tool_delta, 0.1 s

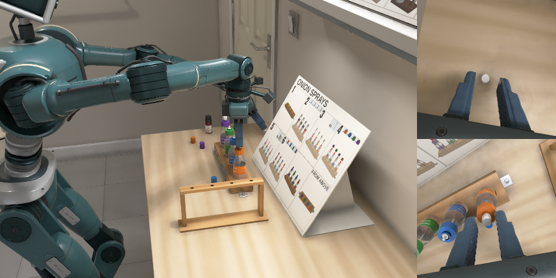R 62 574 1170, 0 100 0, -9 0 -100, 24. L 161 687 1520, 57 82 3, 6 0 -100, 28. Base. Camera 1575, -2 44 90, 100 4 0

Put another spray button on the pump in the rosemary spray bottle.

R499500487 L500500518500500500500 B500500500
